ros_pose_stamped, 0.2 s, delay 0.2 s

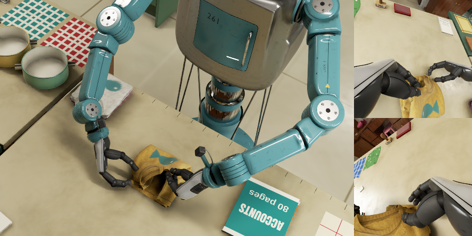R 594 -10 832, -27 91 -31, 76 1 -64, 30, tips 16 25 124, 21 69 125, 4 71 125. L 560 106 899, -39 -79 -47, -77 0 64, 0, tips 14 -41 125, 22 -54 126, 2 -49 125. Base. Camera 1328 477 2166, -57 -29 -77, -54 84 9
right_pose: {position: {x: 0.5938, y: -0.0102, z: 0.8317}, orientation: {x: -0.686, y: -0.428, z: -0.156, w: 0.568}}
right_gripper: {position: 0.0299}
right_thumb: {thumb_x: 0.0158, thumb_y: 0.0253, thumb_z: 0.1238}
right_index: {index_x: 0.0211, index_y: 0.0691, index_z: 0.1249}
right_middle: {middle_x: 0.0040, middle_y: 0.0713, middle_z: 0.1249}
left_pose: {position: {x: 0.5600, y: 0.1059, z: 0.8988}, orientation: {x: 0.704, y: -0.490, z: 0.077, w: 0.508}}
left_gripper: {position: 0.0000}
left_thumb: {thumb_x: 0.0145, thumb_y: -0.0415, thumb_z: 0.1253}
left_index: {index_x: 0.0224, index_y: -0.0536, index_z: 0.1263}
left_middle: {middle_x: 0.0019, middle_y: -0.0486, middle_z: 0.1246}
base: {forward: 0.0000, left: 0.0000, turn_left: 0.000}

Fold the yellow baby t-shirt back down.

right_pose: {position: {x: 0.5873, y: 0.0161, z: 0.8237}, orientation: {x: -0.686, y: -0.428, z: -0.157, w: 0.567}}
right_gripper: {position: 0.0349}
right_thumb: {thumb_x: 0.0154, thumb_y: 0.0217, thumb_z: 0.1245}
right_index: {index_x: 0.0211, index_y: 0.0718, index_z: 0.1255}
right_middle: {middle_x: 0.0040, middle_y: 0.0713, middle_z: 0.1246}
left_pose: {position: {x: 0.5600, y: 0.1059, z: 0.8989}, orientation: {x: 0.704, y: -0.490, z: 0.077, w: 0.508}}
left_thumb: {thumb_x: 0.0190, thumb_y: -0.0765, thumb_z: 0.1079}
left_index: {index_x: 0.0189, index_y: -0.0301, index_z: 0.1150}
left_middle: {middle_x: 0.0052, middle_y: -0.0385, middle_z: 0.1186}
